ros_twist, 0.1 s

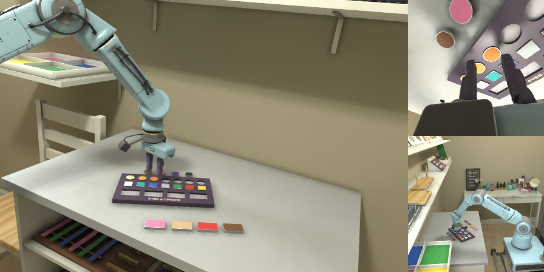R 587 -258 48, 0 0 -100, -20 -98 0, 32. Camera -145 -758 478, 86 39 -34, 45 -89 10

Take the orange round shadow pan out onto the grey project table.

twist: {linear: {x: -0.007, y: -0.006, z: -0.002}, angular: {x: 0.00, y: 0.00, z: 0.00}}
gripper: {position: 0.032}
